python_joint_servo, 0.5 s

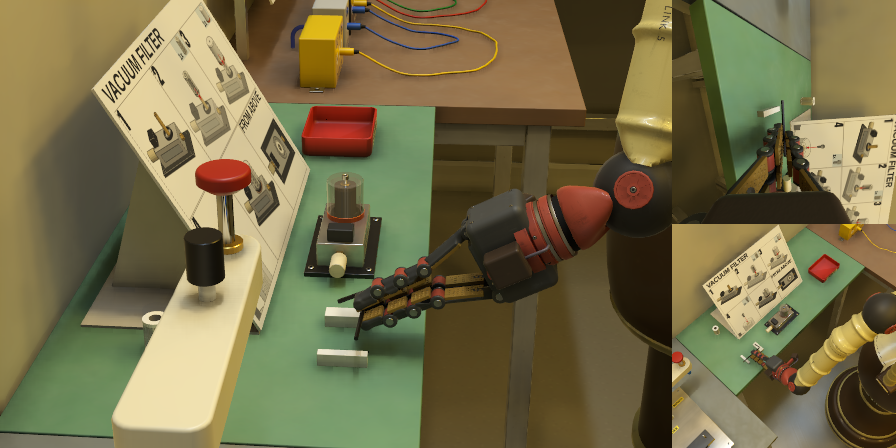R joints -78 8 79 66 -97 54 59, 370 534 50, 86 19 -48, 47 9 88, 3. Torso joints 255. Camera 76 1458 616, 31 -84 -44, -94 -33 -1
arm.servo_j([-1.362, 0.136, 1.372, 1.146, -1.699, 0.938, 1.030])
arm.gripper.move(0.003)
torso.move(0.255)

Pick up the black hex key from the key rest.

arm.servo_j([-1.286, 0.131, 1.119, 1.245, -1.210, 0.792, 0.651])
arm.gripper.move(0.000)
